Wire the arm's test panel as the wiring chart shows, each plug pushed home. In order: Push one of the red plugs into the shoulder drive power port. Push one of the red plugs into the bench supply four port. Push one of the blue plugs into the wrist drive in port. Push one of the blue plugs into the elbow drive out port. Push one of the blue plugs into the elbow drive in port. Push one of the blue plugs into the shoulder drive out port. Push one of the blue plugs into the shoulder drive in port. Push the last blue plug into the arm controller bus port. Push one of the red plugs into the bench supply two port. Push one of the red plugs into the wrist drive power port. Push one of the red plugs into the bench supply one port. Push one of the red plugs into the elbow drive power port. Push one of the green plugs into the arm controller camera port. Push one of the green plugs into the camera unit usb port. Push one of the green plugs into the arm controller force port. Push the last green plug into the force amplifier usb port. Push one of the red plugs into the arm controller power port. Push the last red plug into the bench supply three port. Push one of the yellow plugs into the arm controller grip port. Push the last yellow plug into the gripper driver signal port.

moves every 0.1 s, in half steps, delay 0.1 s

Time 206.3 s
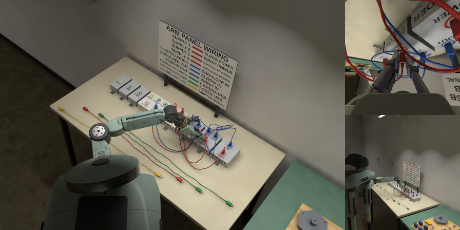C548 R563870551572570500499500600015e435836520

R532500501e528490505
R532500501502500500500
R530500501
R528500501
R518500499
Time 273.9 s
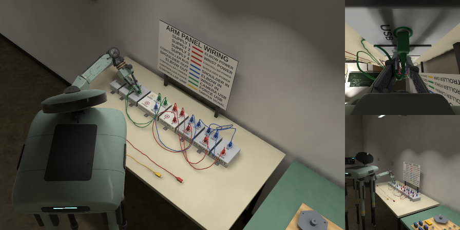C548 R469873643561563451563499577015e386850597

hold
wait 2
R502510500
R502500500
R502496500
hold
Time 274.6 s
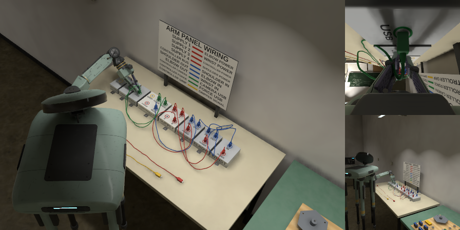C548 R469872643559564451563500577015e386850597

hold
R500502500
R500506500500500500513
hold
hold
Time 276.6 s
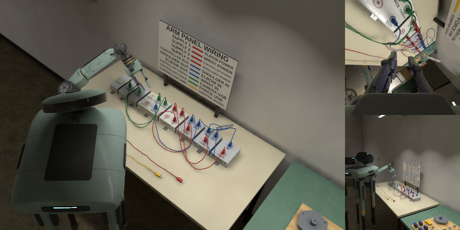C548 R486834602556568454581444517028e383839595

R542496406539546472500
R540500408537546472500
R540504410537546472500
R540506410537548472500e537514514
R542506408537548472500
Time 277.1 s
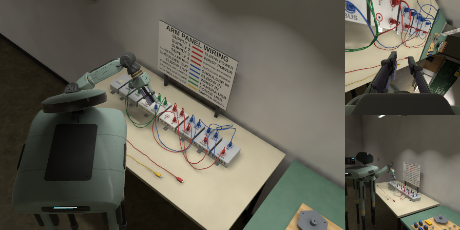C548 R497834577555571455559430461028e391844599

R542508408537548472500
R540512410537548472500
R540514410537548474500
R540516406537548474500e565496511
R540518406537548474500e564492509
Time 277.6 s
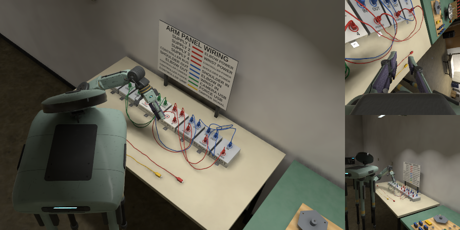C548 R508838552552573456515442420028e407845603

R542524404537548472500
R544528404535548474500
R544532400535548474500
R544538400533546476500e588490494
R545544396531546477500e592486488
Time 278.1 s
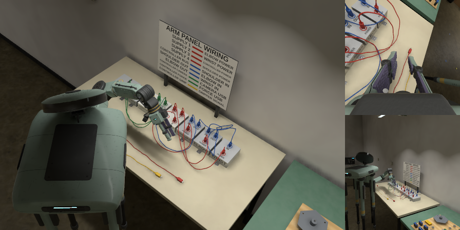C548 R520846525551575458464474410028e430843603

R546554400529542479500e587486484
R540560410525536481500e581494480
R533564424517526487500
R525566441510514492500
R518568459504506496500
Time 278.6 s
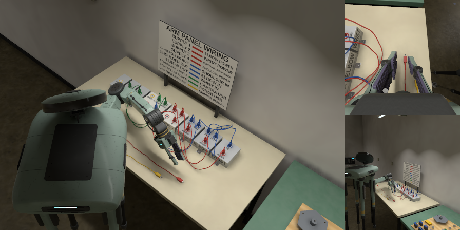C548 R530862502549577459436499423028e451843598

R513562475
R507552488500500500500
R504542496
R500524500
hold
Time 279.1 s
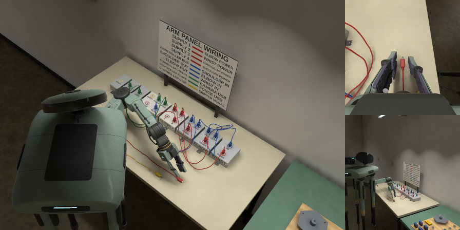C548 R532875498549577459436500424028e454849597

hold
hold
R496520502500498500500e494504502
R492540502e488512507
R492546502500498500500
R496540502
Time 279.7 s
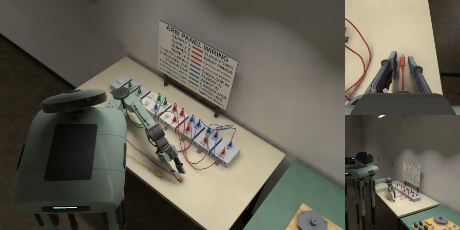C548 R531880498550577459436500423028e452851598

R500530500
R500522498
R500510500
hold
R500504500500500500472
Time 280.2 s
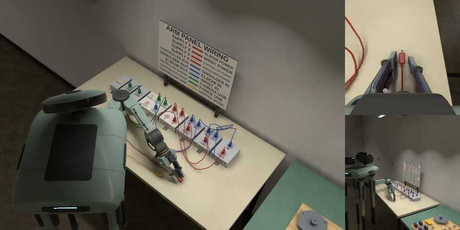C548 R531886498550576460437500423028e452854598

hold
hold
hold
R498502498
hold
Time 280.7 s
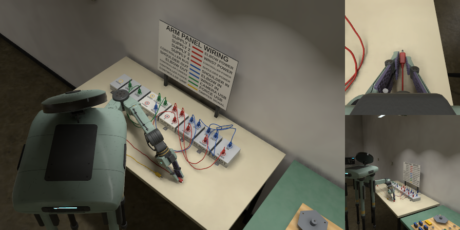C548 R531886498550576460437501423015e452854598

hold
R500502500
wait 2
R498472504
R496440508498498502500
R493418520494492506500
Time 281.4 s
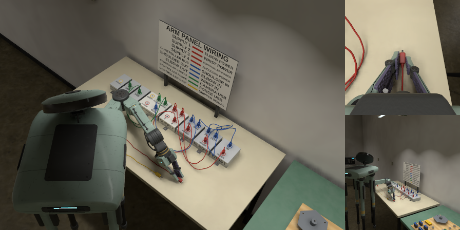C548 R530882499550576459437500422015e451851598

R488412537488484509500
R479408557481468517500e449462516
R473416571471456523500e433468517
R470428579467450526500
R470440583465448528500
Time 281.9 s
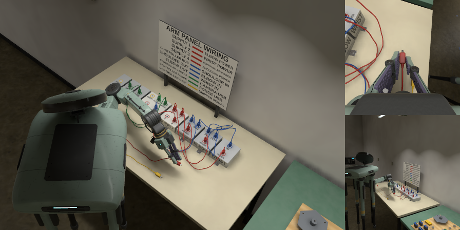C548 R525859513550576460462478410015e437843602

R472454579465450528500
R472462579465448530500
R470468579465448530500e428490503
R472472579465446528500e430488499
R471476577465446526500e426492497
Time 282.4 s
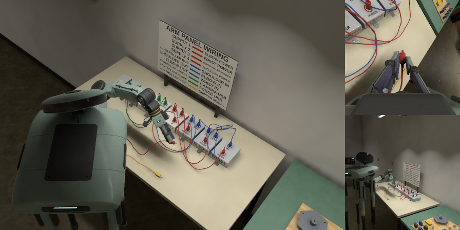C548 R517847534550576459515446417015e418842604

R471480573465446526500
R471482575465446524500
R471484573465446524500
R471486573465448522500
R471488573465448522500
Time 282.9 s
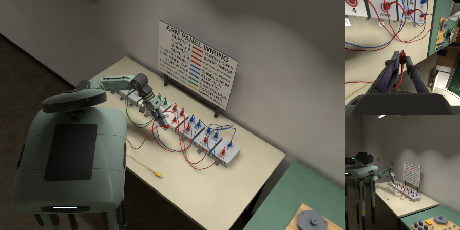C548 R509842555554575460563433459015e400841601

R471492573465448520500e439488481
R471494573463448520500
R471494575461446520500
R469496577461448518500
R470500579463450518500
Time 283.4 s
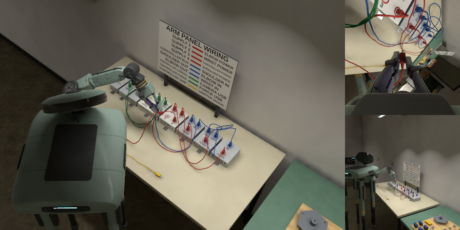C548 R501840575559571462580444519015e384840596

R468502580461450518500
R468506584461450516500e459488478
R464510592459450516500
R462520598457450516500
R462530596459454516500
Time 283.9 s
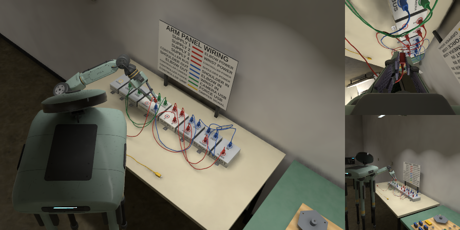C548 R492841599565567465565474571015e375839591

R464542592465460514500
R469550577472468509500e486514493
R479558557484482507500
R486560539
R493554520
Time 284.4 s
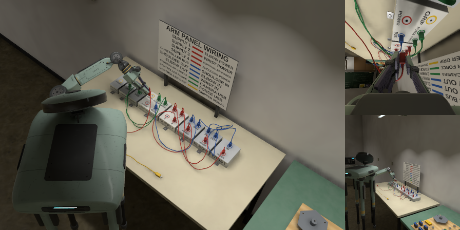C548 R484854619569564466543501590015e372845590

R496544510
R498524502
hold
hold
hold
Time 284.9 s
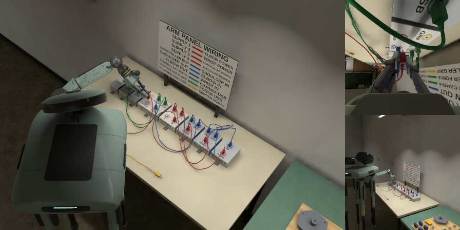C548 R483862621569565467543500590015e371849590

hold
R494518504
R486534507
R488534507e486516495
R496526502
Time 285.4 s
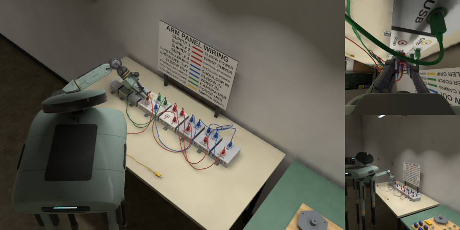C548 R481867622569564467543500590015e370852589

R500520500
R500516500
R500514500
R500516500
R500518500500498500500
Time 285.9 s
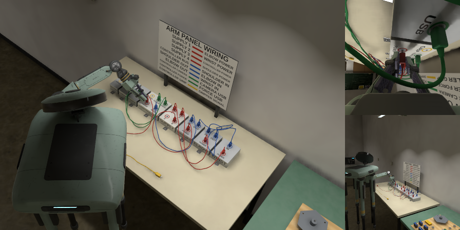C548 R481871622569564467543500590015e370854588

R500522500
R500524500
R502528500
R502522500
hold
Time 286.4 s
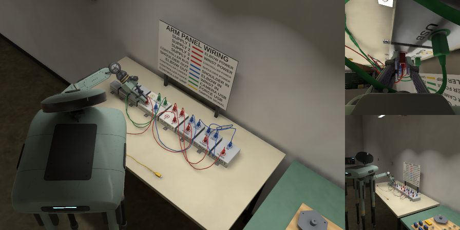C548 R481873622571563467542499591015e369856588

hold
hold
R502508500
R502498500
R502496500
hold
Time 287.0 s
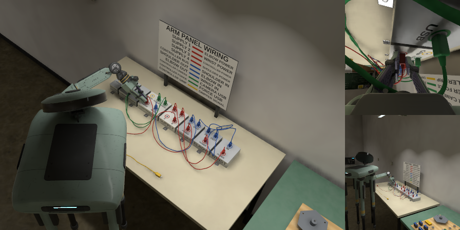C548 R481873622569564467543500590015e369855588

hold
hold
R500502500
R500506500500500498513
hold
hold
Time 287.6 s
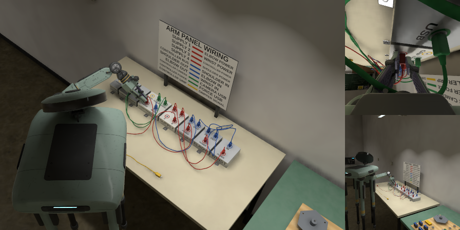C548 R481874622569564467543500590017e369856588

hold
hold
hold
R498500500
R490476504e500480502
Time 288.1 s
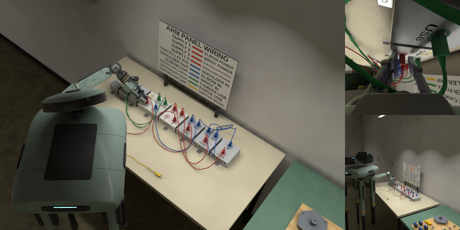C548 R481874622569564467543500590028e369856588

R480448511e494464498
R473426513
R469418517
R471418519
R477422521
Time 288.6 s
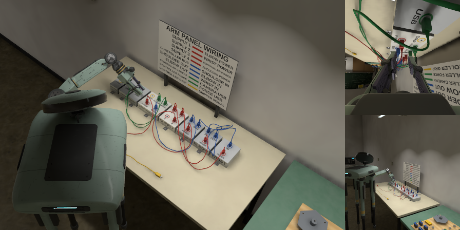C548 R474855627569564467543500590028e369846588

R485426521e516454507
R491440516
R496464510
hold
hold
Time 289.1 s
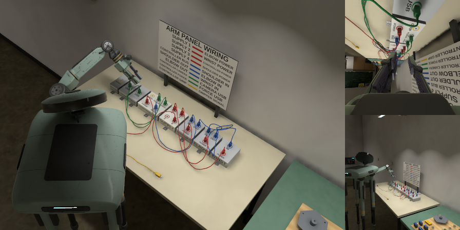C548 R471842630569564467543500590028e372838589

hold
B499500500
B493498500
B482496500
B469494500
R500496496 B457492500
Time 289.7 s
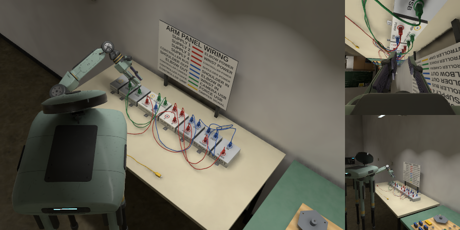C548 R473842626569564467543500590028e374838582

B448491500
B443490500
B439489500
B439488500
B442489500
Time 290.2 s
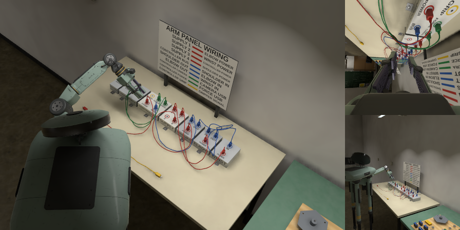C548 R480842595569564467543500590028e381838551

B447490500
B455492500
B464493500
B477496500
B489498500
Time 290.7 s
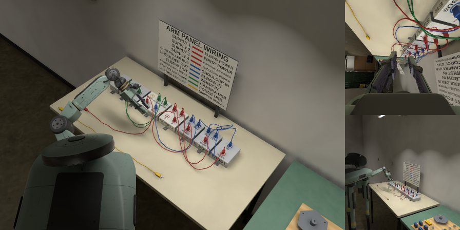C548 R486842570569564468543500590028e387838529

hold
hold
hold
hold
hold
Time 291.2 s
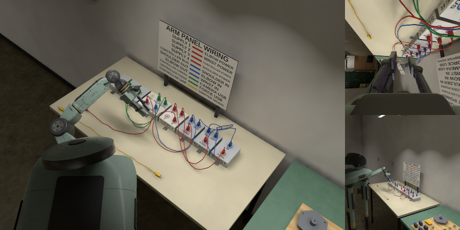C548 R486842570569564467543500590028e387838529

hold
R476498511
R449494522
R427492533506500508500
R420494538515500517500
R410492540523502527500e491446482
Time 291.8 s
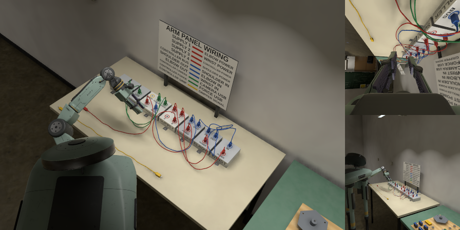C548 R474841575567568469543499590028e384836526

R400494543530504537500e493434478
R396496545534504545500e497432478
R400500545536504548500e499436478
R400502545539504554500e497438472
R404506544539506556500e495444468
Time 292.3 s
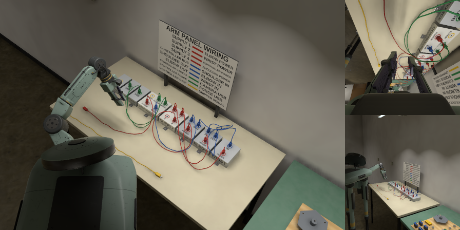C548 R447840587536593492548489587028e383819520

R406512542537506556500e493452470
R406518542535506558500e489462468
R404528542535508558500e485472471
R406538542533508557500e479496479
R412552540529506555500e475518489
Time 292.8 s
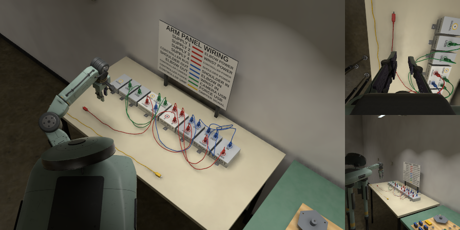C548 R421846598486596522559490580028e379812513

R420562538524504551500
R435572531520504541500
R451576522516502533500e482534501
R471574515511502522500e482552509
R484566509506502510500e484548507
